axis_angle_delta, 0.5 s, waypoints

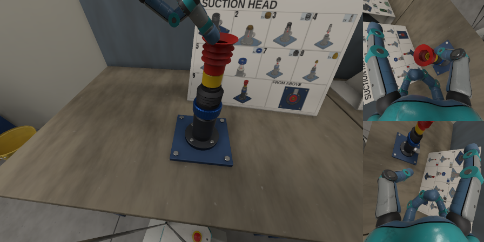R 398 -181 284, 18 69 -71, 97 -25 0, 56, tips 0 -35 123, 87 0 115, 0 34 123, 17 0 79. L 362 48 259, 17 -67 -72, -96 -27 3, 60, tips 0 37 123, 88 0 115, 0 -36 123, 17 0 79. Base. Head 16 48. Camera 152 22 303, 64 18 -74, 27 -96 0

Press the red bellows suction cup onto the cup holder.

right position: 0.0 0.0 0.0; thumb: 0.0 0.0 -0.1; index: 0.0 0.0 0.0; middle: 0.0 -0.1 0.0; ring: 0.0 0.0 0.1
left position: 0.0 -0.5 0.9; rotation: 0.91 0.34 0.25 16.0; thumb: 0.0 0.1 0.0; index: 0.0 0.0 0.0; middle: 0.0 0.0 0.0
base: 0.0 0.0 0.0
